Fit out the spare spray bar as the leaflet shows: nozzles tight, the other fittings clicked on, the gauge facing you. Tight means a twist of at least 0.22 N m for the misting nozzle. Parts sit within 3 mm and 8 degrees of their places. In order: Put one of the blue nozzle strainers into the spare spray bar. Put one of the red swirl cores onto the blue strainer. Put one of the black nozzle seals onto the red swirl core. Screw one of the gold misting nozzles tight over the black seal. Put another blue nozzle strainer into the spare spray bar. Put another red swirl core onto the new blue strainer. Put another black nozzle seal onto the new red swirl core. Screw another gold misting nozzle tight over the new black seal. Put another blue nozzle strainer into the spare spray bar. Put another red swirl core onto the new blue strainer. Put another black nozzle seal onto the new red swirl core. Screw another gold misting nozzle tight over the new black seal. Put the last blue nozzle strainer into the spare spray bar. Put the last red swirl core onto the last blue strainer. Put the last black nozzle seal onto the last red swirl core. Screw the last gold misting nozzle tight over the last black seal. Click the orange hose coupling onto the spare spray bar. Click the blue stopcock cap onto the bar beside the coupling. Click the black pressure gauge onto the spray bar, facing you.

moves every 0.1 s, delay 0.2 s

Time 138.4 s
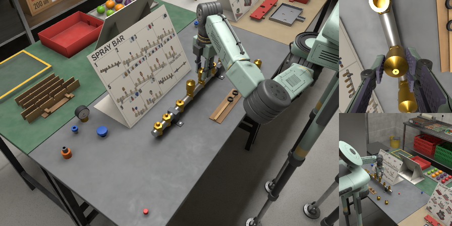C548 R526681466500600500547500412033e558638384

R501501500499556500500e500500500
R501502499500555500500e502498500
R501501499500556499500e499502500
R501501499499555500500e499500501
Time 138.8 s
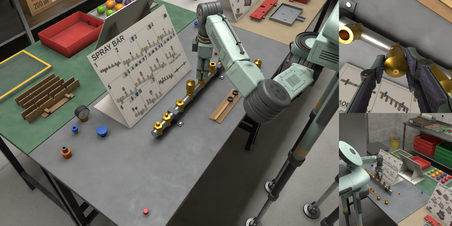C548 R526681467499600500466500406033e559638384

R501501500499555500500e500499500
R501501500500555500500e501498500
R501501500500556500500e499503500
R500501500500557500500e499502501
